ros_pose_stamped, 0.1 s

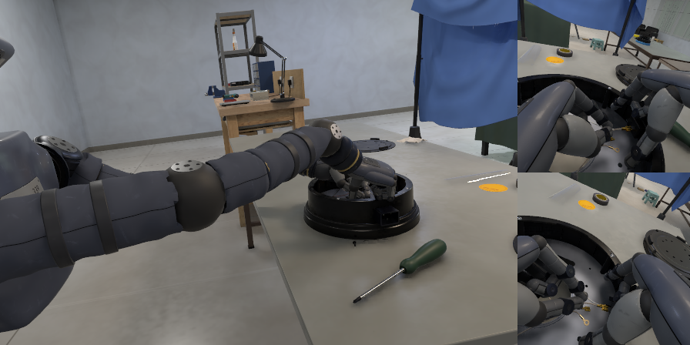R 761 107 63, 13 27 -95, 99 -10 10, 59, tips 15 -5 124, 15 94 127, 6 44 74, -10 40 65, -22 39 60. L 750 141 70, 20 -79 -57, -98 -10 -20, 0, tips 15 -45 122, 17 -53 125, 6 -44 65, -10 -41 58, -21 -41 53. Camera 425 -600 368, 11 96 -27, 98 -15 -11
right_pose: {position: {x: 0.7612, y: 0.1069, z: 0.0635}, orientation: {x: -0.729, y: -0.667, z: -0.141, w: 0.057}}
right_gripper: {position: 0.0588}
right_thumb: {thumb_x: 0.0153, thumb_y: -0.0047, thumb_z: 0.1243}
right_index: {index_x: 0.0154, index_y: 0.0944, index_z: 0.1269}
right_middle: {middle_x: 0.0058, middle_y: 0.0437, middle_z: 0.0738}
right_ring: {ring_x: -0.0100, ring_y: 0.0399, ring_z: 0.0648}
right_little: {little_x: -0.0215, little_y: 0.0391, little_z: 0.0598}
left_pose: {position: {x: 0.7495, y: 0.1413, z: 0.0698}, orientation: {x: 0.628, y: -0.627, z: 0.395, w: 0.238}}
left_gripper: {position: 0.0000}
left_thumb: {thumb_x: 0.0146, thumb_y: -0.0445, thumb_z: 0.1217}
left_index: {index_x: 0.0173, index_y: -0.0526, index_z: 0.1254}
left_middle: {middle_x: 0.0064, middle_y: -0.0444, middle_z: 0.0653}
left_ring: {ring_x: -0.0103, ring_y: -0.0413, ring_z: 0.0576}
left_little: {little_x: -0.0214, little_y: -0.0409, little_z: 0.0528}

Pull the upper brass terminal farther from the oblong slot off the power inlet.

right_pose: {position: {x: 0.7600, y: 0.1096, z: 0.0396}, orientation: {x: -0.733, y: -0.661, z: -0.139, w: 0.083}}
right_gripper: {position: 0.0593}
right_thumb: {thumb_x: 0.0153, thumb_y: -0.0042, thumb_z: 0.1241}
right_index: {index_x: 0.0148, index_y: 0.0990, index_z: 0.1252}
right_middle: {middle_x: 0.0058, middle_y: 0.0427, middle_z: 0.0748}
right_ring: {ring_x: -0.0094, ring_y: 0.0395, ring_z: 0.0640}
right_little: {little_x: -0.0211, little_y: 0.0392, little_z: 0.0598}
left_pose: {position: {x: 0.7532, y: 0.1435, z: 0.0646}, orientation: {x: 0.629, y: -0.626, z: 0.394, w: 0.240}}
left_gripper: {position: 0.0060}
left_thumb: {thumb_x: 0.0146, thumb_y: -0.0305, thumb_z: 0.1247}
left_index: {index_x: 0.0153, index_y: -0.0626, index_z: 0.1254}
left_middle: {middle_x: 0.0064, middle_y: -0.0438, middle_z: 0.0730}
left_ring: {ring_x: -0.0103, ring_y: -0.0404, ring_z: 0.0626}
left_little: {little_x: -0.0209, little_y: -0.0399, little_z: 0.0584}
